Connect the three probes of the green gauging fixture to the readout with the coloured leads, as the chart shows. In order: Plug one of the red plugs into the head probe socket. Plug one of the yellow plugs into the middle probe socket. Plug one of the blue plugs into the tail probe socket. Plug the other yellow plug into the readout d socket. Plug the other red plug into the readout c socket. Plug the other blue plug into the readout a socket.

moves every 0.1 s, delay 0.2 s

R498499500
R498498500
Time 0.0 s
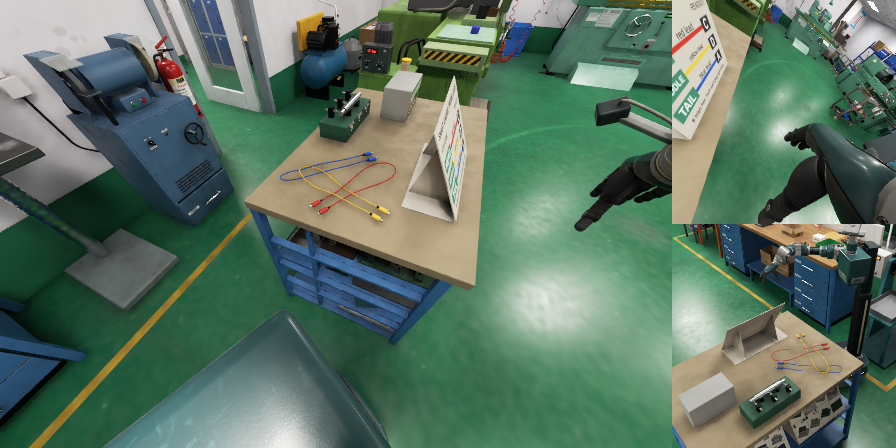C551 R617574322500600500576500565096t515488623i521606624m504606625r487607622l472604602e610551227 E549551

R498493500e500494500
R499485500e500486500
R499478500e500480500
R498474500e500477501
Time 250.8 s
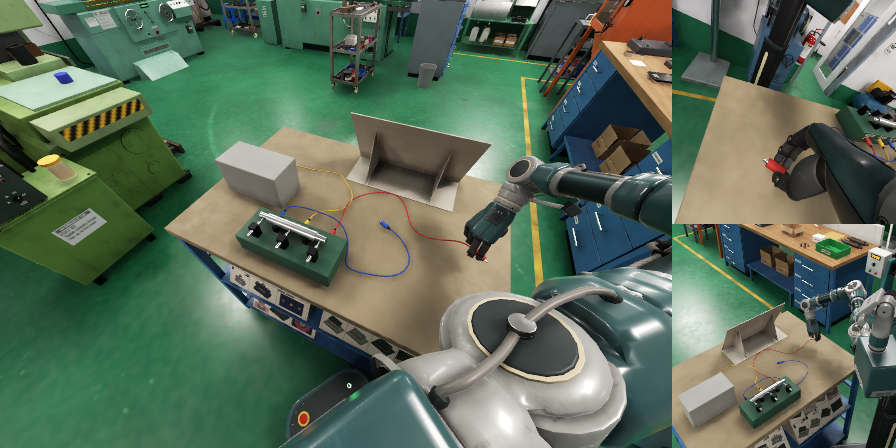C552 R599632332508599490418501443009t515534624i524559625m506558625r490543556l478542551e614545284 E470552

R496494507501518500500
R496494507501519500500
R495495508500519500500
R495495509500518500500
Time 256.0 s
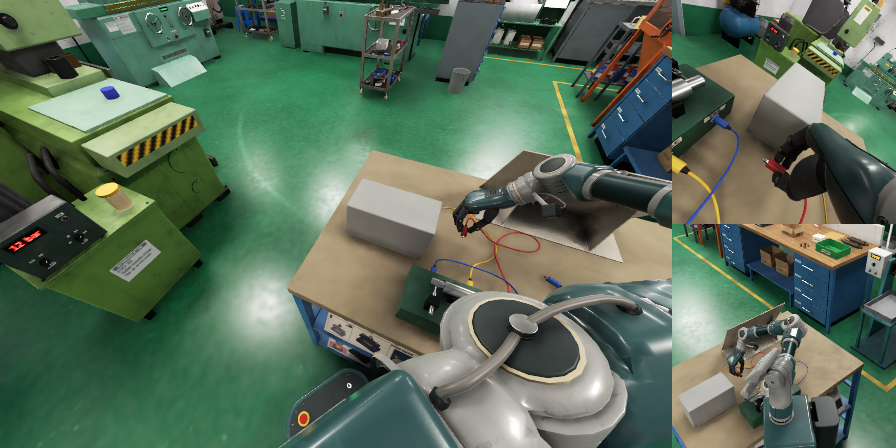C552 R593626348495599489408500540009t515534624i524559625m506558625r490543556l478542551e616541274 E470552

hold
R501498503501501500500
R502497508501503499500i498493497m499491496
R504496514502505499500t501515495
R504496518502506499500
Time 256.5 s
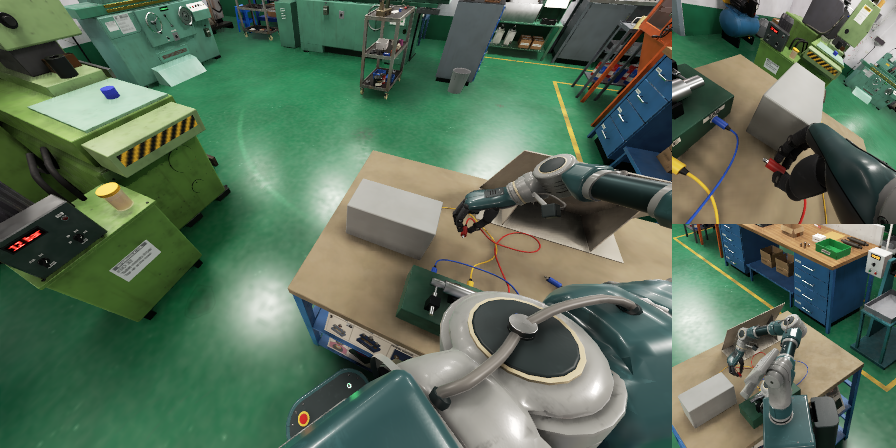C552 R593626348495599490409500541009t515534624i524559625m506558625r490543556l478542551e616541274 E470552

R503496520503507499500
R500496521502507499500
R498497521502507499500
R495499521501507499500
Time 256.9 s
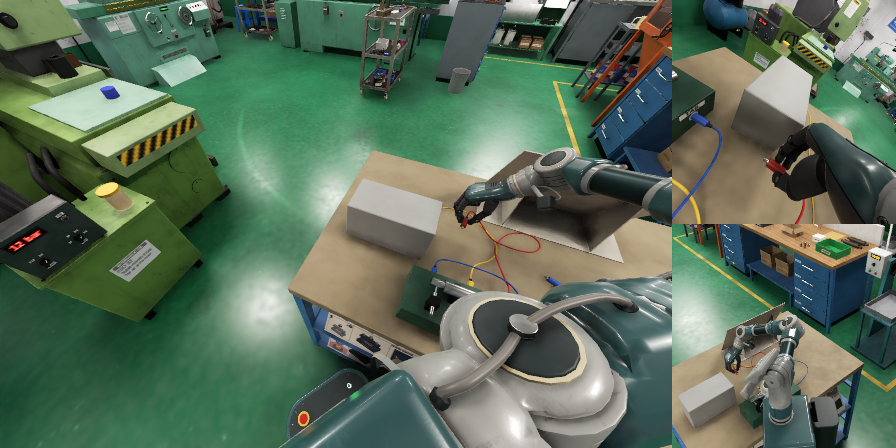C552 R595625355496600493412500548009t515534624i523559625m506558625r490543556l478542551e616542277 E470552

R492501520501507499500
R488501519501507499500
R486501519501506499500
R485501518501505499500
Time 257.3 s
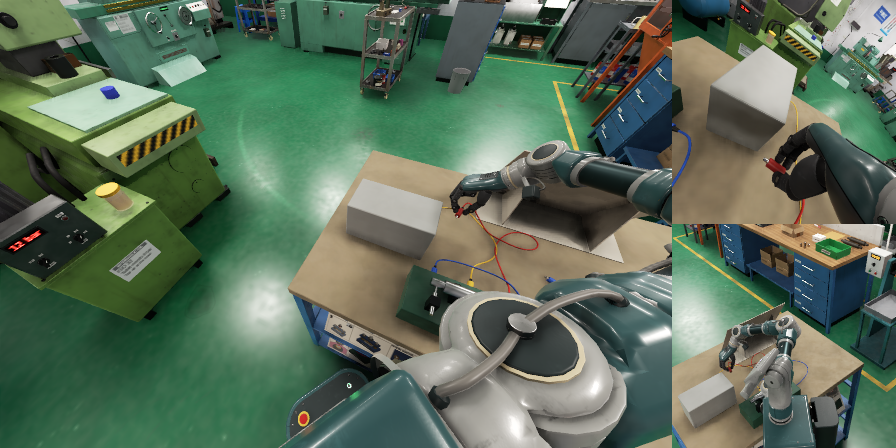C552 R593625364496600494417500556009t515534624i523559625m506558625r490543556l478542551e615544281 E470552

R484500517
R484500516501502500500
R484501516
R484503515
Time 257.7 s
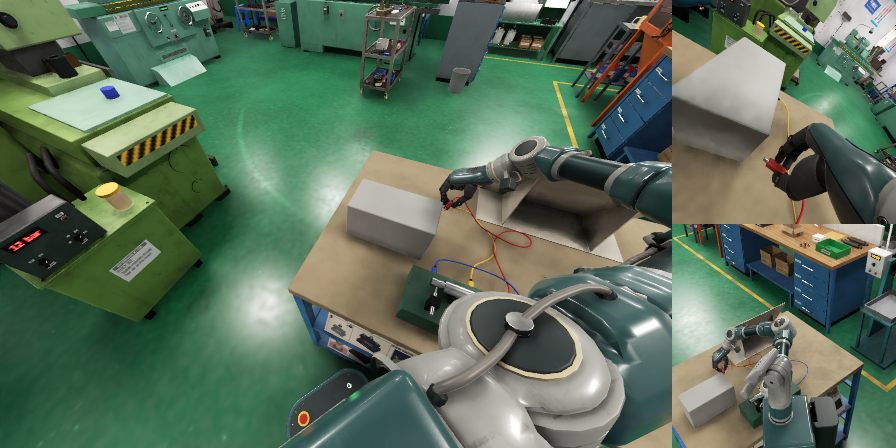C552 R587625373497600496422500562009t515534624i523559625m506558625r490543556l478542551e613546288 E470552

R484504515500499501500
R483504514
R483506514501498502500
R483507513501498502500
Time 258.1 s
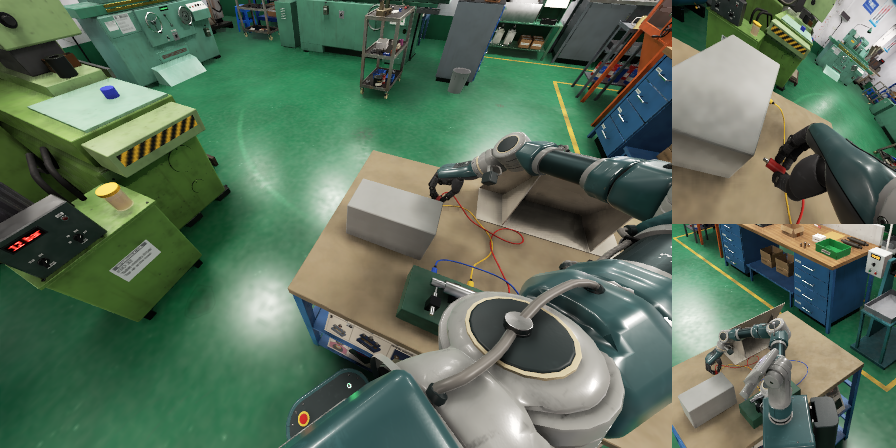C552 R582627379496600496422500562009t515534624i523559625m506558625r490543556l478542551e611549292 E470552

R483507513501498502500
R483507513500497502500
R483507512500497502500
R483507512501497502500
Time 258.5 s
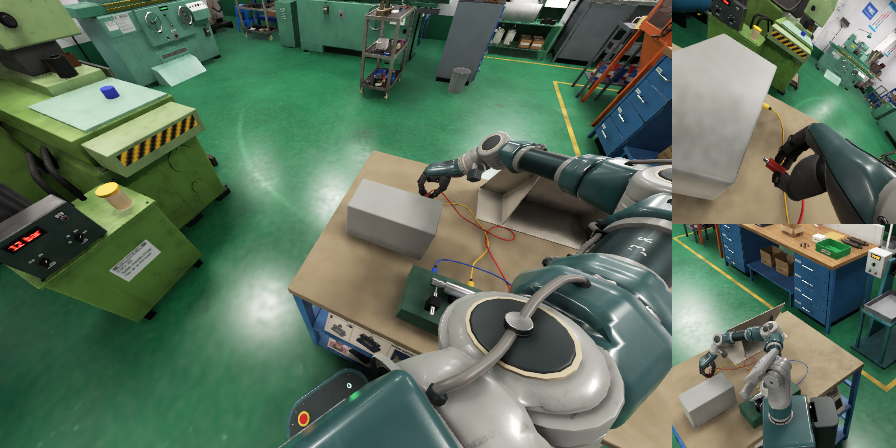C552 R575630385493600496420497560009t515534624i523559625m506557625r490543556l478542551e607553299 E470552

R483507512501497502500
R482507512501496502500
R482508512500495502500t500515495i500494498
R482508512500494502500
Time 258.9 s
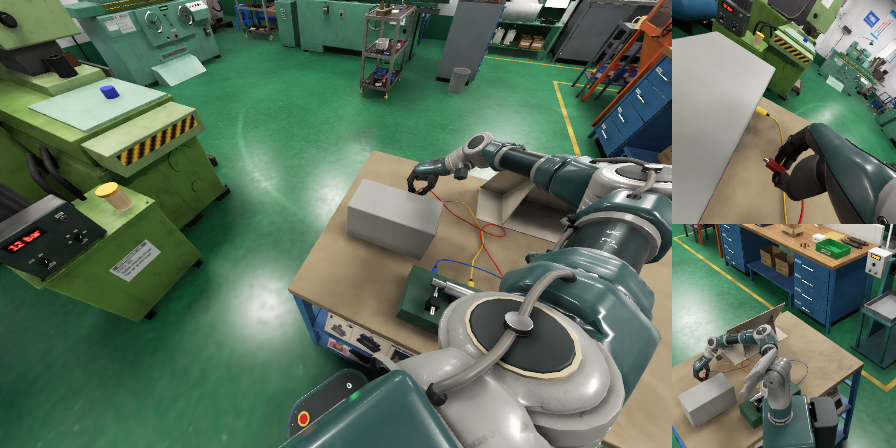C552 R568633391490599496418494557009t515534624i523559625m506557625r490543556l478542551e603557306 E470552

R482508512500494502500
R482507511501493501500
R483507511501492501500
R484507511500492501500
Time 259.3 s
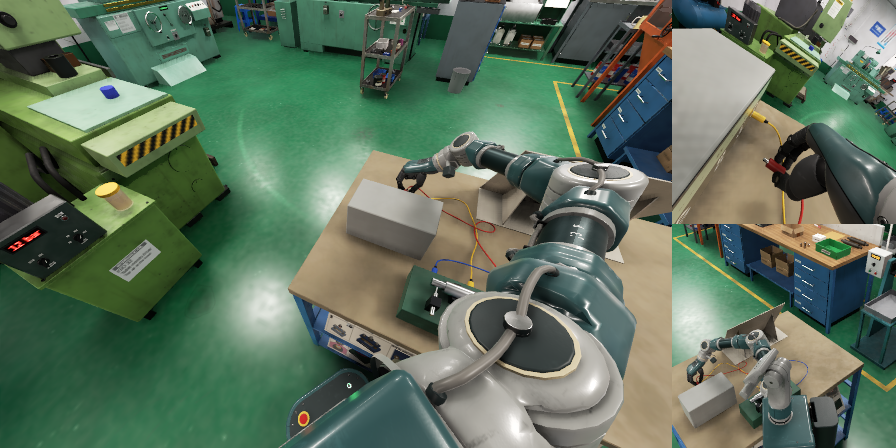C552 R561637396488599495414492550009t515534624i524559625m506558625r490543556l478542551e596562313 E470552

R487507509500494501500
R491505506500495501500
R495501501
hold
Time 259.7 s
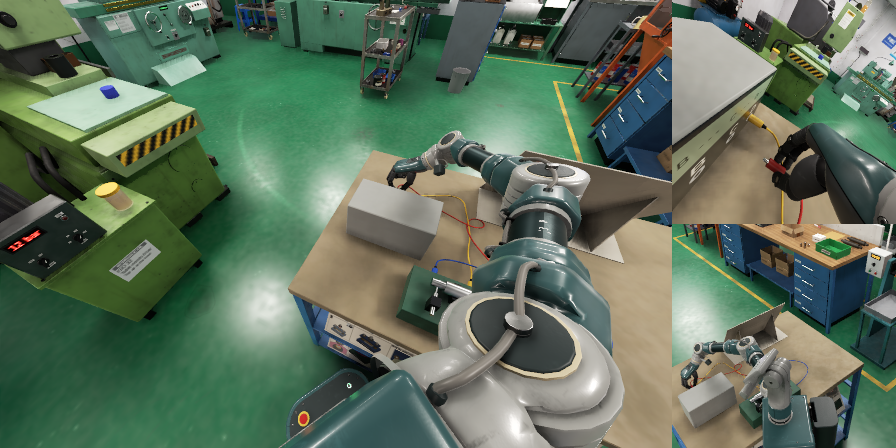C552 R555640401487599494409490541009t515534624i524559625m506558625r490543556l478542551e587568320 E470552

R500498498
hold
hold
hold
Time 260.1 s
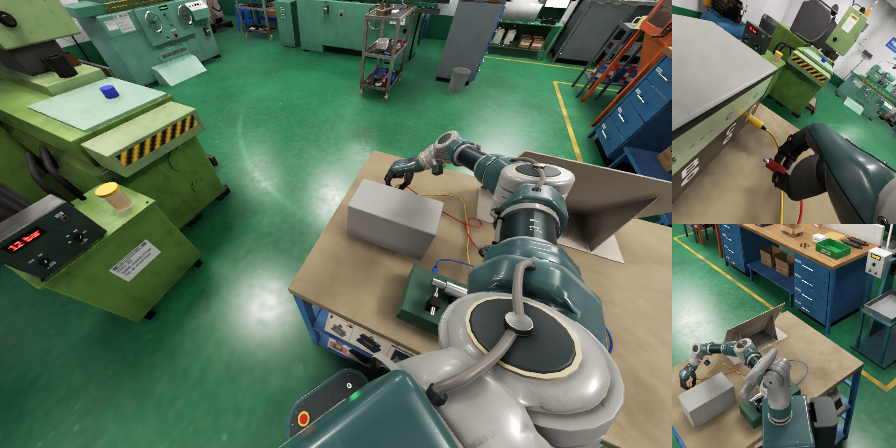C552 R554641402486599493408490539009t515534624i524559625m506558625r490543556l478542551e584569322 E470552

hold
R500499497
R500498496
hold
hold
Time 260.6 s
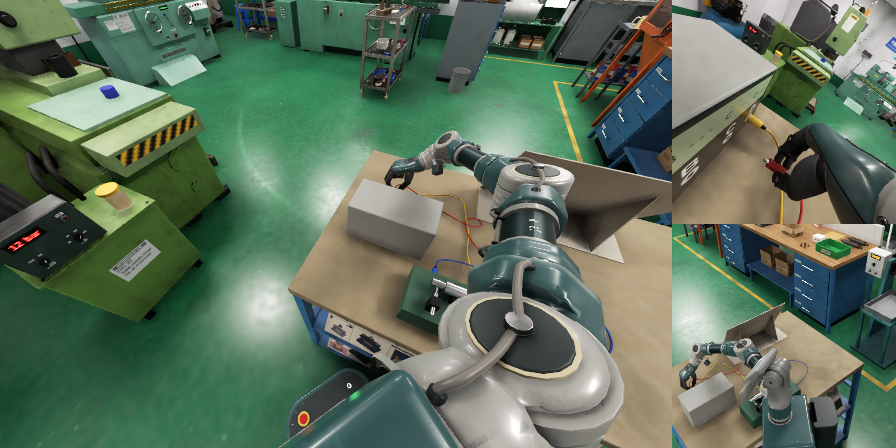C552 R554641402486599493408490539009t515534624i524559625m506558625r490543556l478542551e584569322 E470552

hold
R498499495
R497499492
R496499489
R495499486
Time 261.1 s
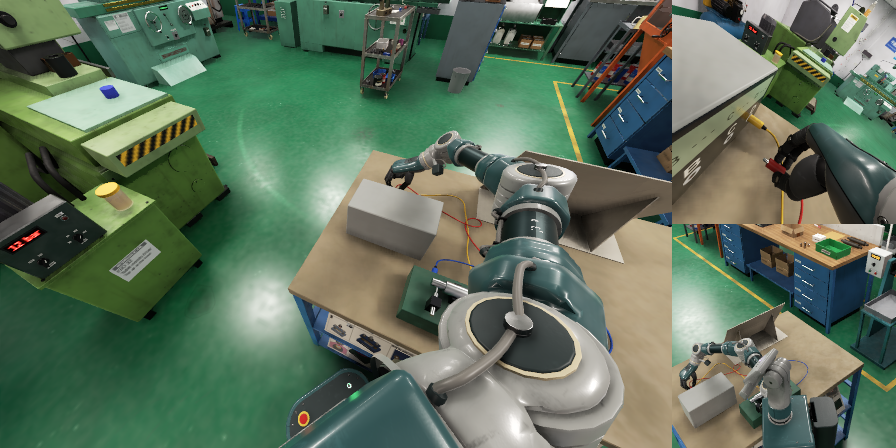C552 R554641402486599493408490539009t515534624i524559625m506558625r490543556l478542551e585569321 E470552

R494498485
R493498484500500501500
R493499484499500501500
R494500485
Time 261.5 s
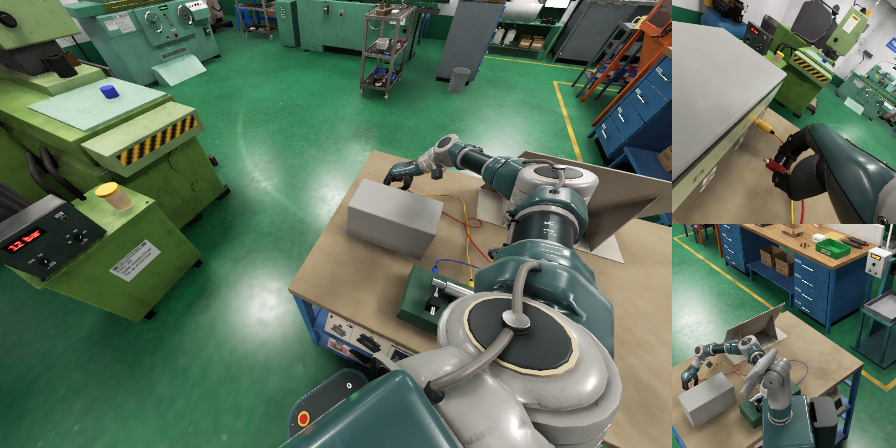C552 R552641397486599494408490539009t515534624i524559625m506558625r490543556l478542551e590567318 E470552

R495499488
R496499490
R497499494
hold
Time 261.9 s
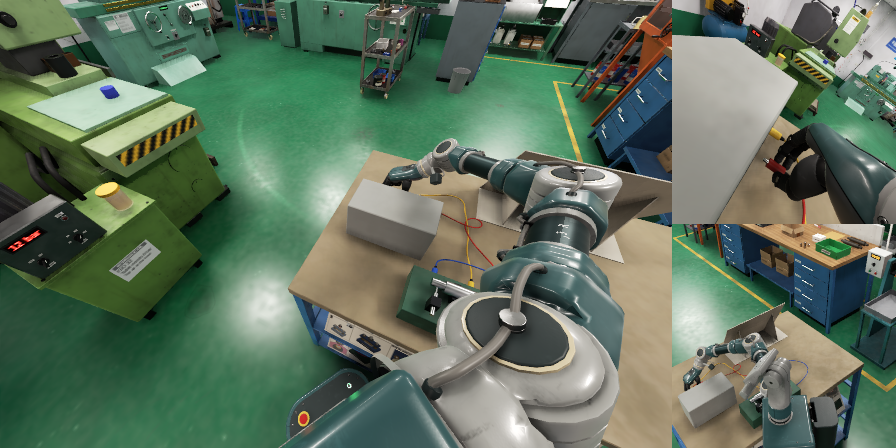C552 R549641392486599493408490539009t515534624i524559625m506558625r490543556l478542551e594565314 E470552

hold
hold
R499499497
R498498495
R498498494
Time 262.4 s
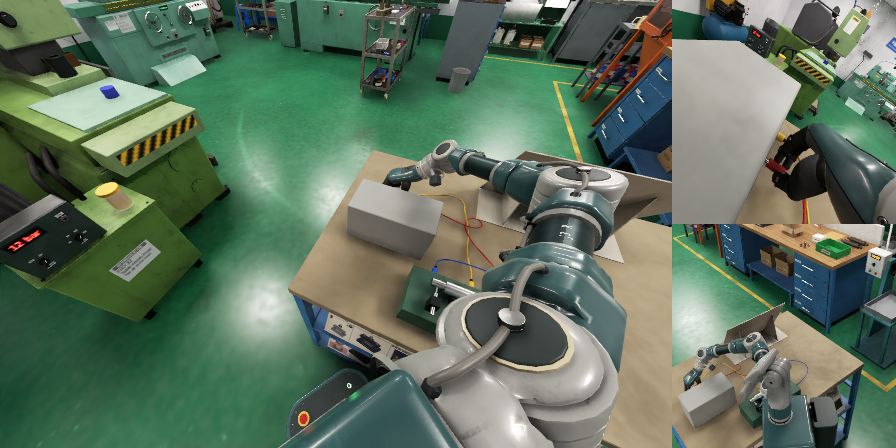C552 R549641391485599493408489539009t515534624i524559625m506558625r490543556l478542551e595565314 E470552

R498499495
R498500496
R498499496
R498499495
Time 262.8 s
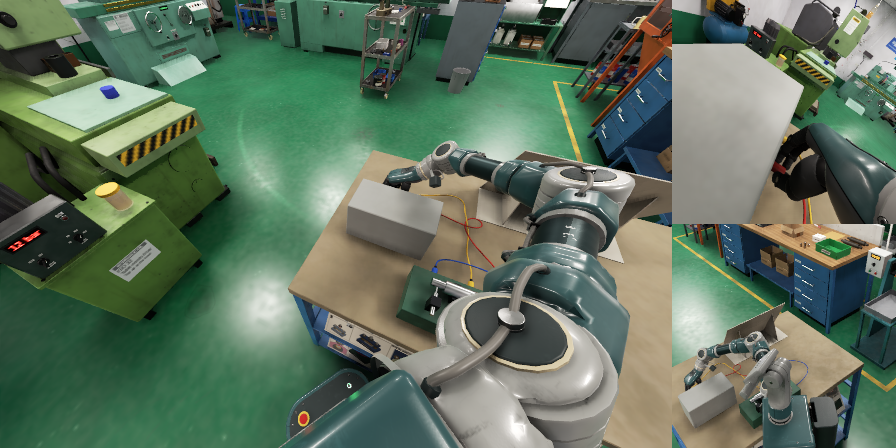C552 R548641389486599493408489539009t515534624i524559625m506558625r490543556l478542551e596564313 E470552

R498498495
R498498495
R498498496
R498499495
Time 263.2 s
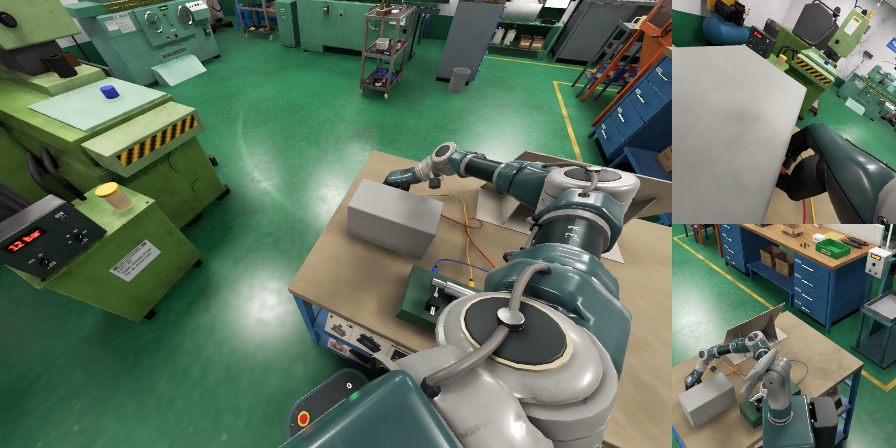C552 R548641388486599493408490539009t515534624i524559625m506558625r490543556l478542551e596563312 E470552

R497500495
R497500494
R500499499
hold
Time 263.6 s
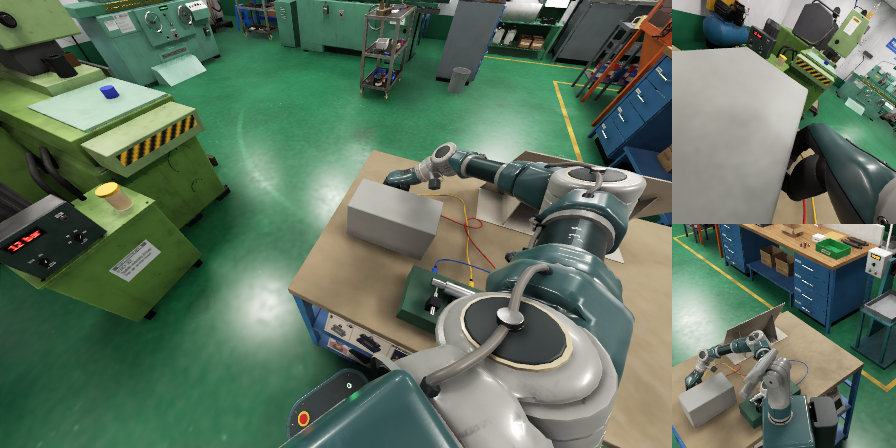C552 R547640387486599493409489539009t514534624i524558625m506558625r490543556l478542551e597563311 E470552

hold
hold
hold
hold
R499500499t501521492i498492497m500488494
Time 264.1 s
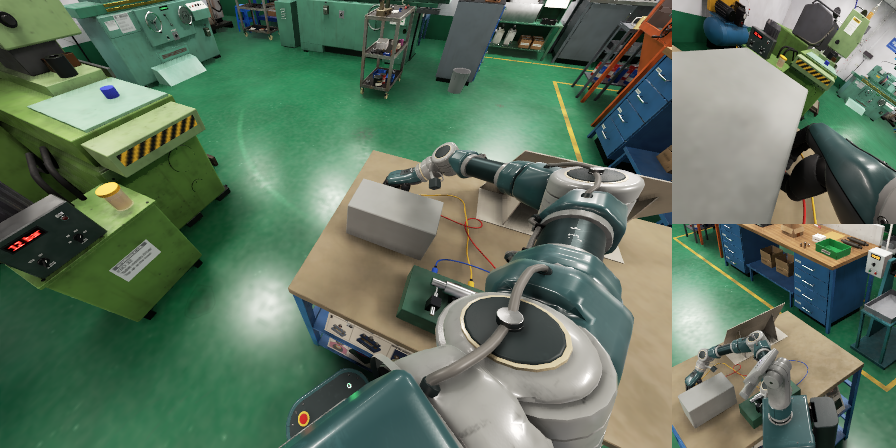C552 R547640387485599492408489539009t515534624i524558625m506558625r490543556l478542551e597563312 E470552

R498500498t501523491i498491497m500487493
R498499497
R498499496
R498499495
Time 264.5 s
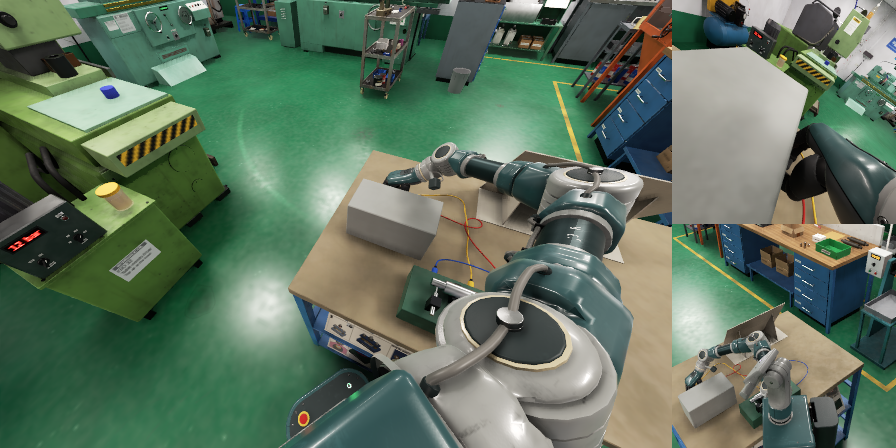C552 R547641387485599493408489539009t515534624i523558624m507558625r490543556l478542551e597563312 E470552

hold
R498500494
R498500494
R497500493t503523491m498487493
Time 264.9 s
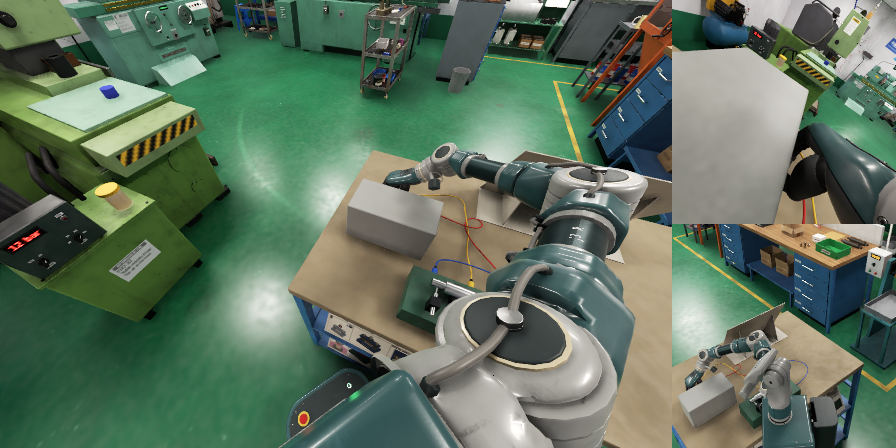C552 R547640387485599493409489539008t514534624i523558625m507557625r490543556l478542551e597563311 E470552

R497500493
R497500492499500500500
R497500492
R497501492t505524491
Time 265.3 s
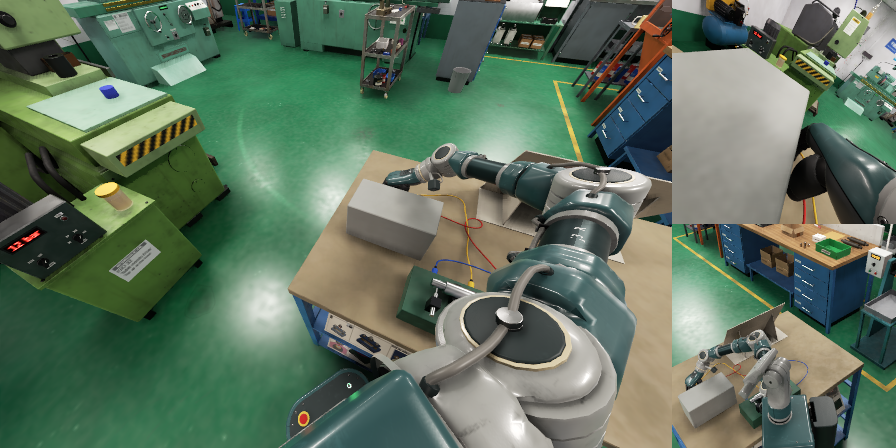C553 R547640386486599493409489539008t513534624i523557624m507557625r490543556l478542551e598562310 E470552

hold
hold
Rt506527489i499490496m499485492
R496501492t507529487i498489496m499484492
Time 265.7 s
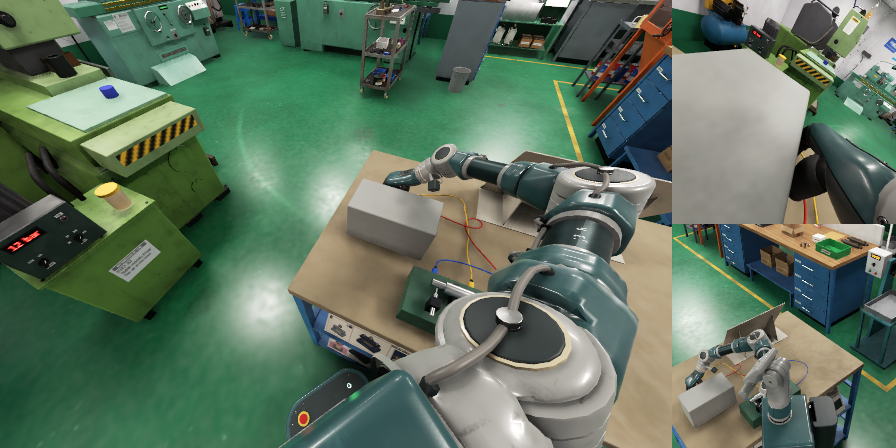C553 R547640385486599493409489540008t513534624i523558625m507557625r490543556l478542551e598562310 E470552

Rt507530487
R496501492
Rm495484491
R496501492t506531486
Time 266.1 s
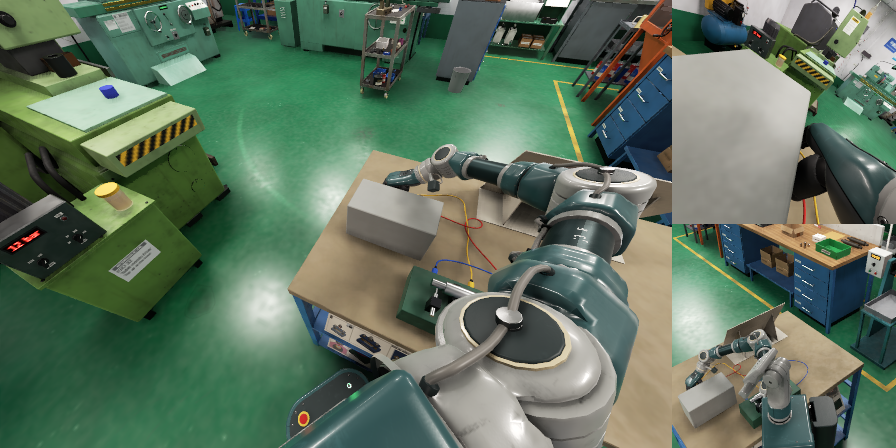C553 R546640385486599493409489540008t514534624i523557624m510557625r490543556l478542551e598562310 E470552

hold
R496501491
R496502491
R496502491t509531486
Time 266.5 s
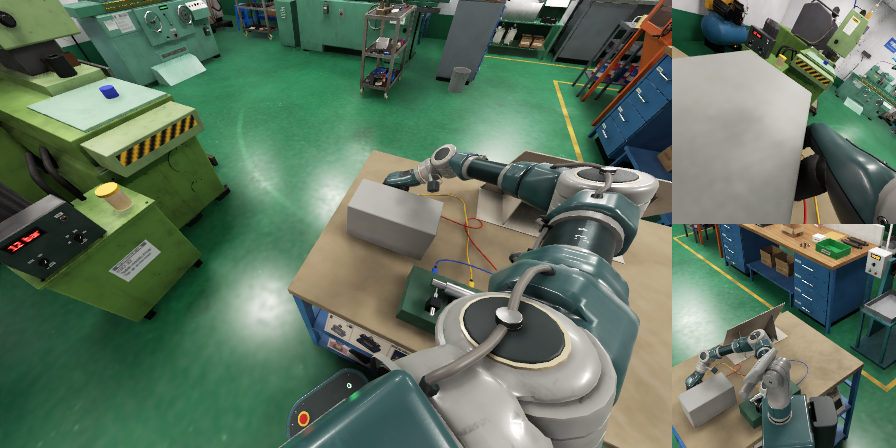C553 R546640385486599494409489540007t513534624i523557625m509557624r490543556l478542551e598562309 E470552

R495502490
hold
hold
R496502492t505531486i499488495m497486493
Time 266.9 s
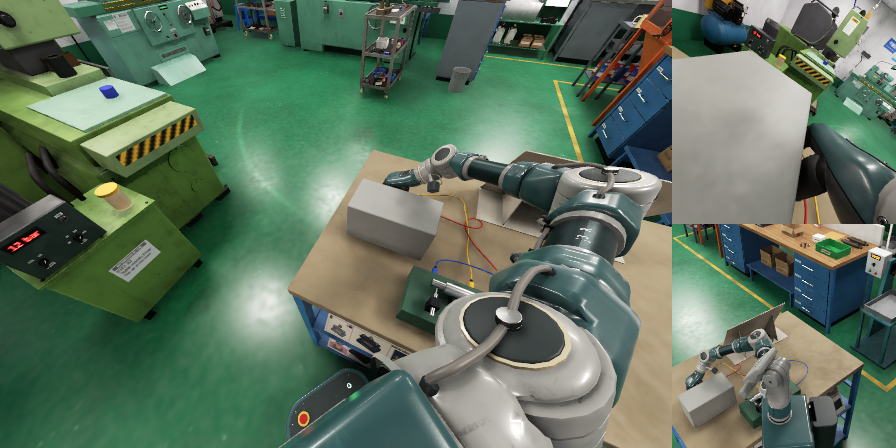C553 R546640384486599494409489540007t513534624i522557625m509556624r490543556l478542551e599561309 E470552

R497502494t505527489i499490496m497488495
R498502495t505525490i499491496m497489495
R499502497t505523491i499492497
R500502499t505522492i499493497
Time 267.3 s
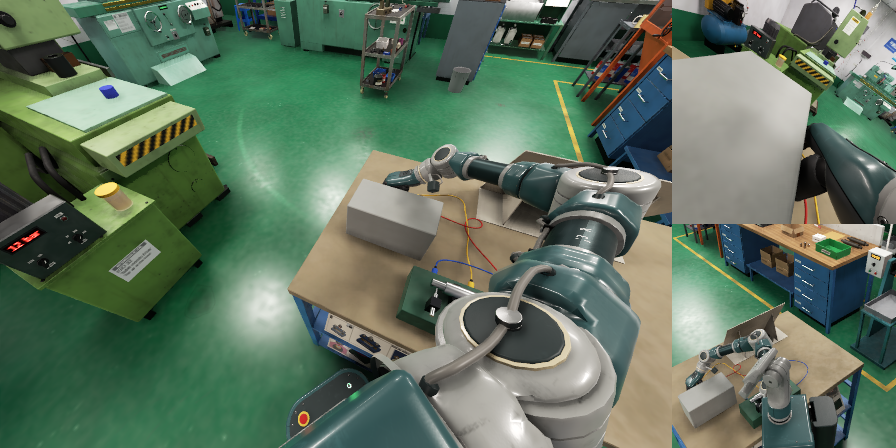C553 R546640385486599494409489540008t513534624i523557625m508557625r490543556l478542551e599561309 E470552

R500502500t505521492m499490495
R501502502
R502501503t504520493m499490496
Rt503519493
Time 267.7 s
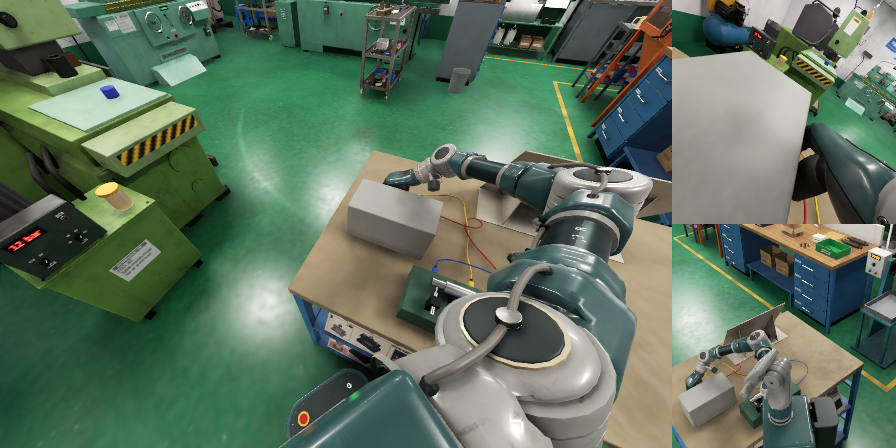C552 R546640386485599493409489539008t514534624i523557624m507557625r490543556l478542551e598562311 E470552

Rt502519493
Rt501519493
hold
hold
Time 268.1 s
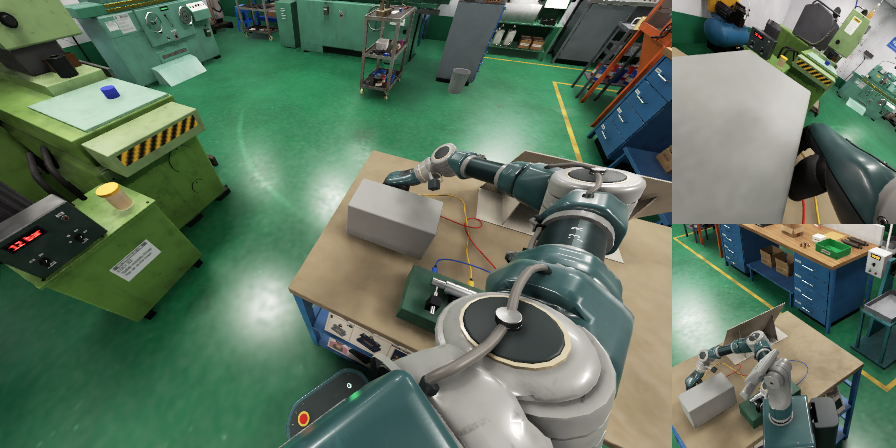C552 R547640386485599492408490539008t515534624i524558624m507557625r490543556l478542551e597563312 E470552

R500499499500500500500
hold
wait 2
R499499498
R500499499500500500500t500518493
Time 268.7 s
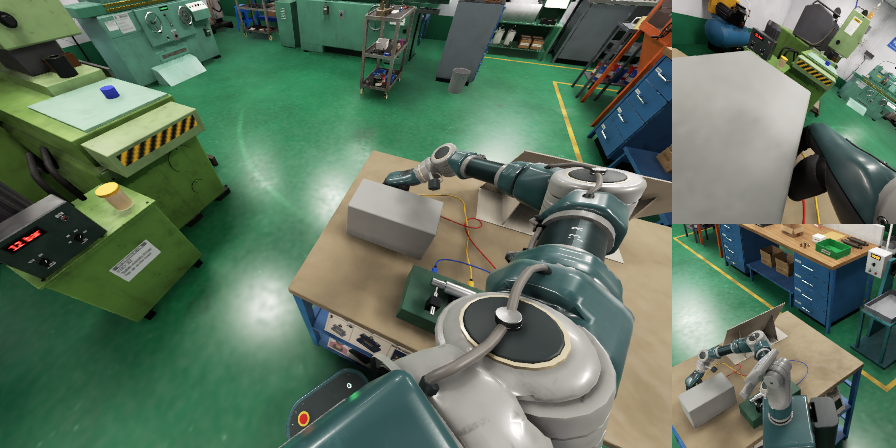C552 R547640386485599492408489539008t514534624i524558624m507557625r490543556l478542551e597563312 E470552

R500499499
hold
hold
hold
hold
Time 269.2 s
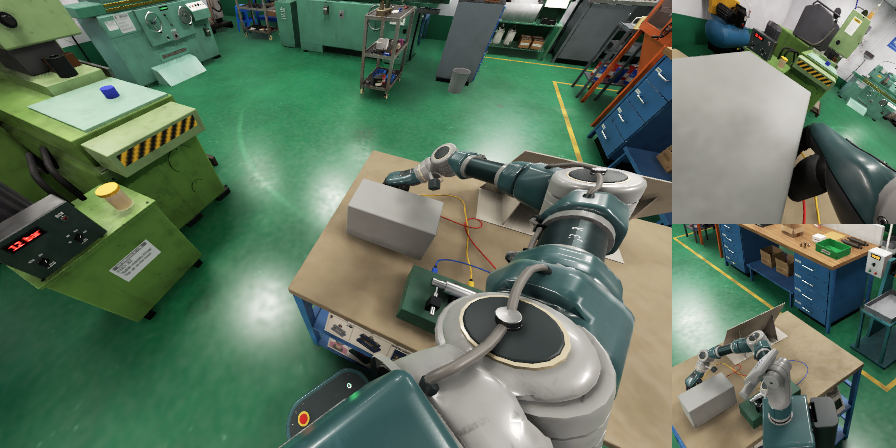C552 R547640386485598491408489539008t514534624i523558624m506557625r490543556l478542551e597563312 E470552

hold
Rt500515495i499495498m499492496
Rt500506499i500498500m500497499
Rt500499500i500501500m500501500
Rt500499500i500501500m500501500
Rt500498500i500502500m500502500
R499499498t500498500i500502500m500502500
Rt500495500i500505500m500506500r500500501l500500501
Rt501493500i500509501m500510500r500500503l500498504
Rr500499504l501497504
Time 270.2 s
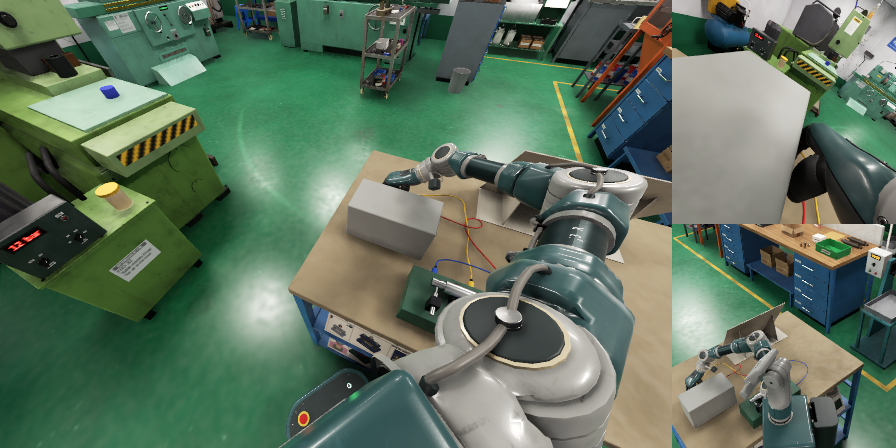C552 R547640386485599491408489539014t514531625i524560625m507560626r490543556l478542551e597563311 E470552

Rr500498507l500499504
Rr500499504l501500502
Rr500501503l500500502
Rr500500502
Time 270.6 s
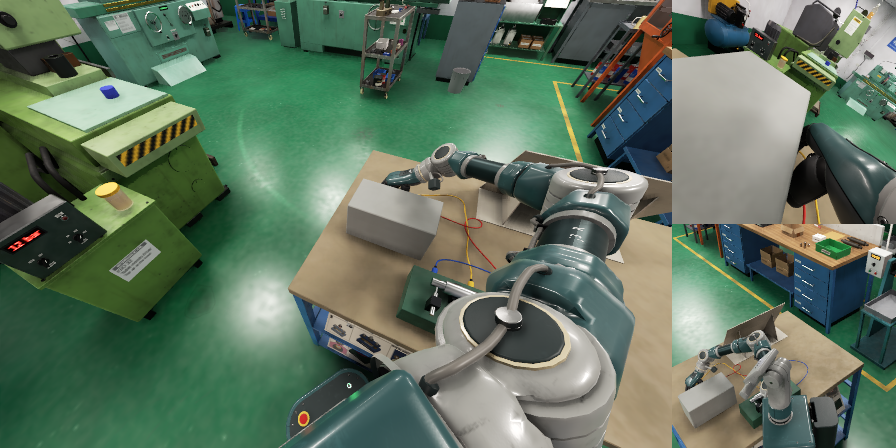C552 R546640386485599491408489539029t515525624i524569626m507569626r490541562l478540555e597563311 E470552

Rr500500502l500500502
R500499499
R502496502r500500501l501500502
R504492505r500499501
R506487508500501499500
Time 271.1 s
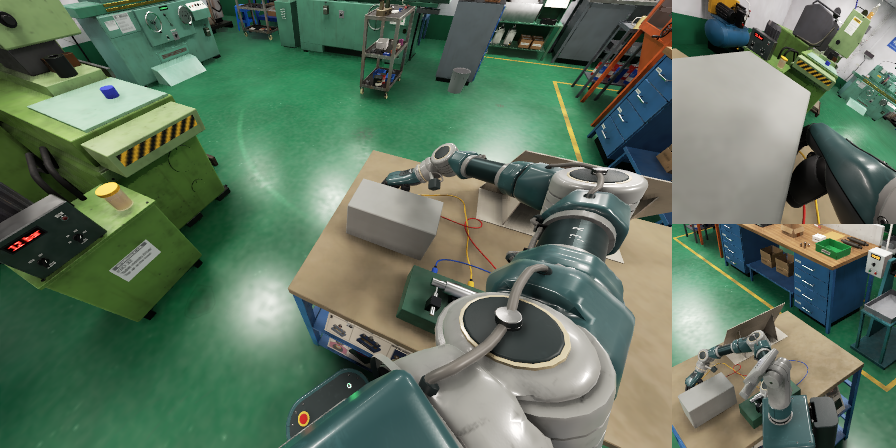C552 R547640386485598491408489539030t515524624i524569626m507570626r490541565l478540558e597563311 E470552

R508484510r500499501l500500501
R510483512500502499500
R510484512500502499500
R511486512500502498500
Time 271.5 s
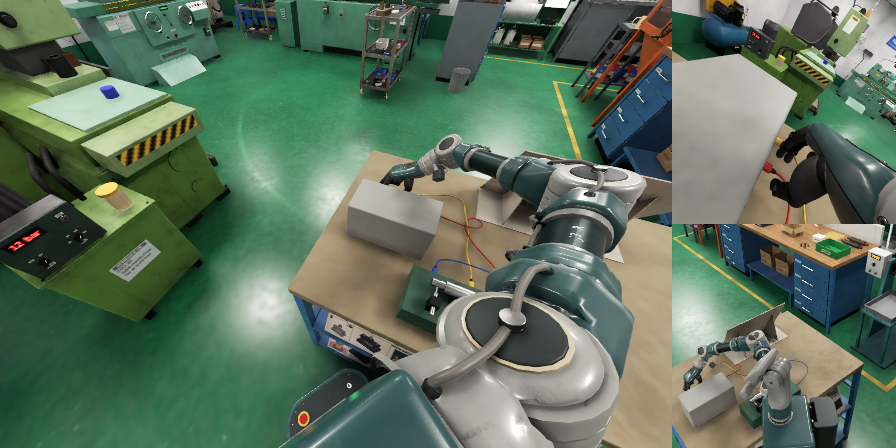C552 R550635390486599491409490540030t515524624i524569626m507570626r490540566l479539559e597563312 E470552

R512487512500503498500
R510490510501503498500
R508493507501502498500
R504496503
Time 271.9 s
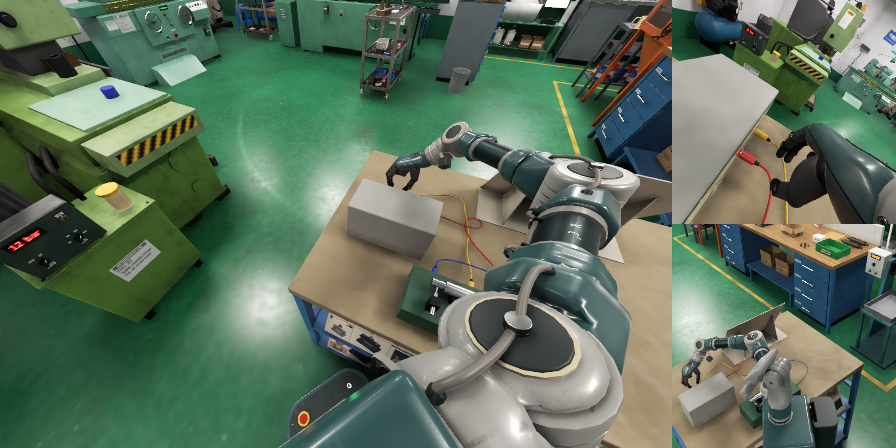C552 R555630396488599492410492543030t515524624i524569626m507570626r490540566l478539559e595562314 E470552

hold
hold
hold
R507495494500503499500
R515491489501505497500
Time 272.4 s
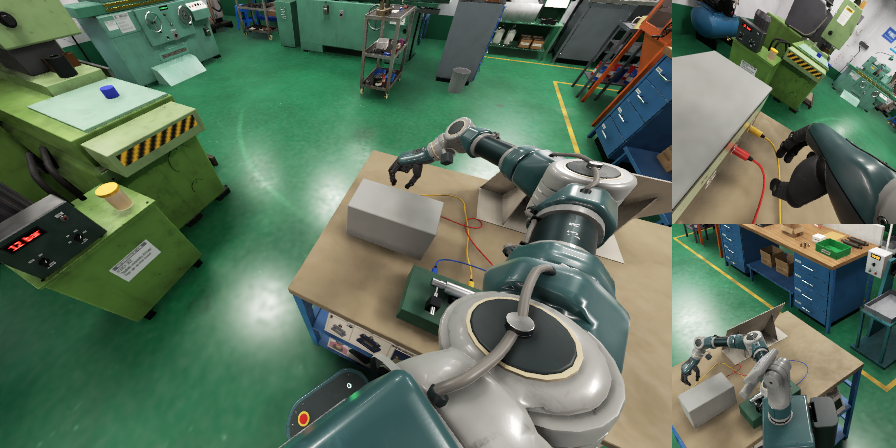C552 R556629397489599492410493544030t515524624i524569626m507570626r490540566l478539559e594562314 E470552

R525486481501509496500
R531483476501511495500
R535484474501513495500
R536487473501514496500
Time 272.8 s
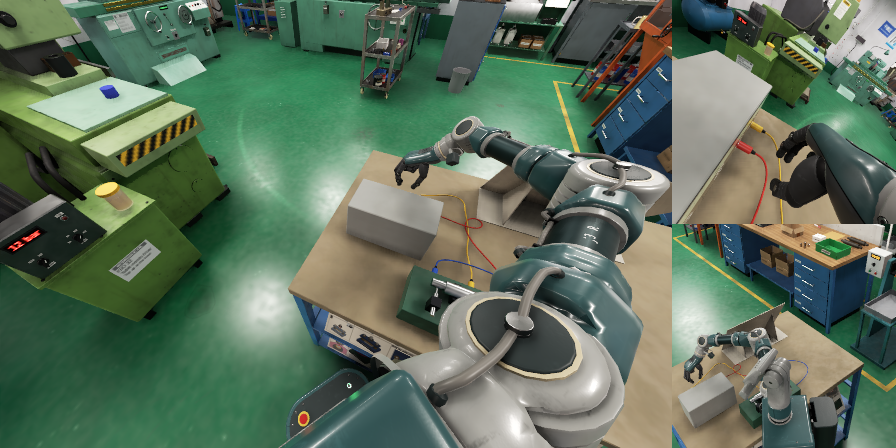C552 R562626394492599494413496550030t515524624i524569626m507570626r490540566l478539559e600558309 E470552

R535492471500515498500
R535495469500516499500
R533498467500517500500e515481463
R533499466500517500500
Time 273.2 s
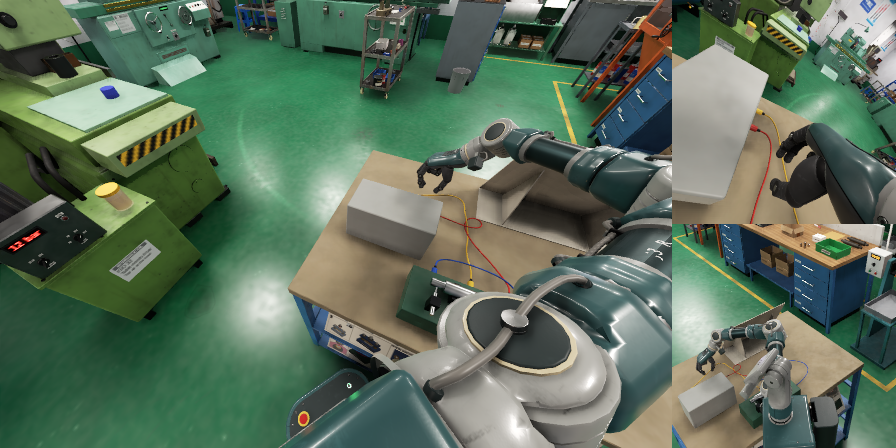C552 R577621383496600496425500566030t515524624i524569626m507570626r490540566l478539559e610549294 E470552

R531500466500517500500
R531500465500518500500
R528499466500519500500
R527499468500519500500
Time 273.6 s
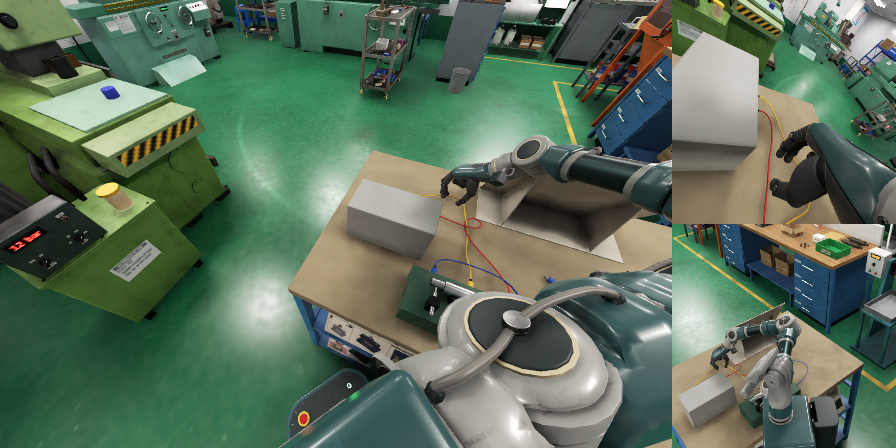C552 R590621371496600497443500582030t515524624i524569626m507570626r490540566l478539559e615540278 E470552

R526501472499518500500
R526502475499518500500
R524502477500518500500
R522502477500518500500
